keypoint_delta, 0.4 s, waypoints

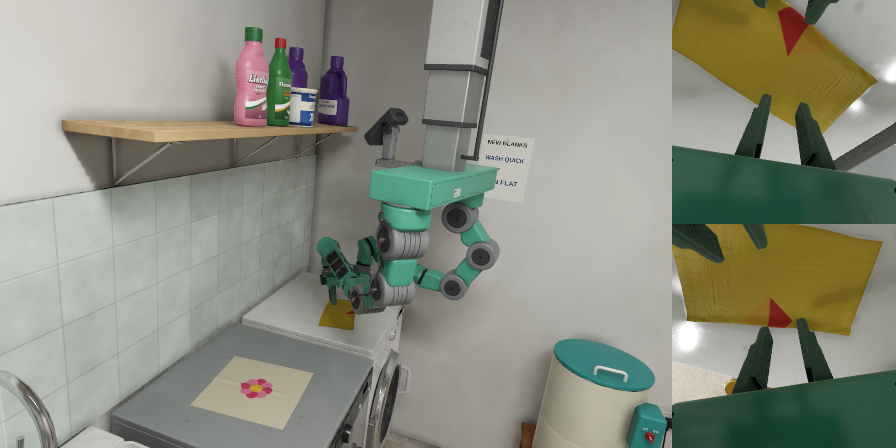R 140 783 1749, -17 99 -3, -22 -1 98, 32. L 54 785 1709, 16 99 3, 21 0 -98, 32. Base. Camera 841, 2 25 97, 100 -8 0

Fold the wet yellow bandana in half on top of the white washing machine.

R495495471483500510516501512 L476495532488500488521499490 B500500500
